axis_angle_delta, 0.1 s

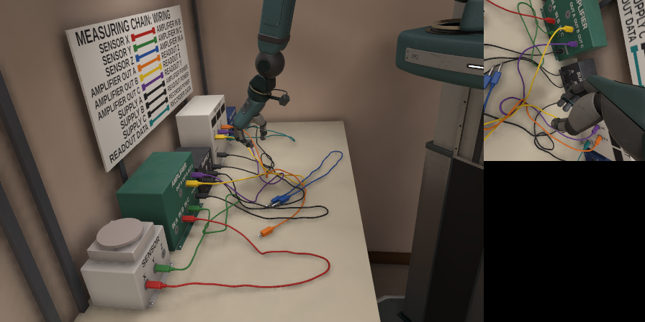R 337 -398 148, -38 -22 -90, 91 -26 -32, 24, tips 15 27 124, 24 66 125, 7 67 125. Base. Camera 751 503 567, -34 -83 -44, -91 41 -9

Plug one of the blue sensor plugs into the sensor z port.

position: -0.4 2.5 -0.4; rotation: 0.10 -0.48 -0.87 15.2; gripper: 2.4; thumb: 0.0 0.0 0.0; index: 0.0 0.0 0.0; middle: 0.0 0.0 0.1
base: 0.0 0.0 0.0
